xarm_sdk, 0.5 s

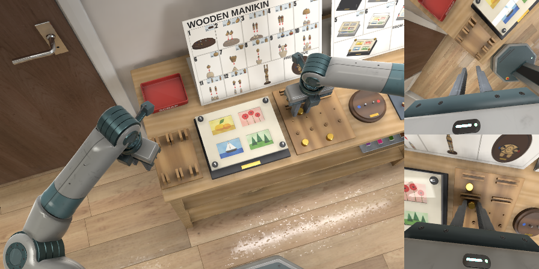R 656 -253 26, 0 0 -100, 0 -100 0, 30. L 576 253 193, 0 0 -100, -64 -77 0, 29. Base. Camera 218 136 1233, 35 -5 -94, -28 -96 -5
right.set_servo_cartesian([655.5, -252.6, 26.1, 179.9, 0.1, 0.0])
right.set_gripper_position(200)
left.set_servo_cartesian([575.5, 253.3, 192.9, 179.7, 0.1, -39.9])
left.set_gripper_position(191)
base.move(0.0, 0.0, 0.0)

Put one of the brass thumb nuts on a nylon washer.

right.set_servo_cartesian([655.8, -251.8, 49.9, 179.9, 0.1, 0.0])
right.set_gripper_position(1)
left.set_servo_cartesian([575.4, 253.2, 193.0, 179.7, 0.1, -39.9])
base.move(-0.1, 0.1, 0.0)
